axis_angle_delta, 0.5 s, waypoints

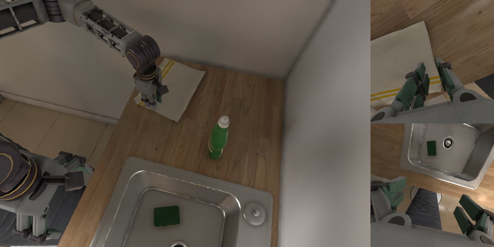R 507 33 1174, 0 0 -100, 0 -100 0, 112. L 528 438 972, 1 0 -100, -20 -98 0, 27. Camera 754 14 1625, -11 48 -87, 97 25 2

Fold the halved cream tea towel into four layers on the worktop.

right position: 0.0 0.0 0.0; rotation: 0.88 -0.38 -0.29 0.1; gripper: 11.2
left position: 0.2 -0.3 -4.7; rotation: -0.09 -0.13 -0.99 1.2; gripper: 1.8
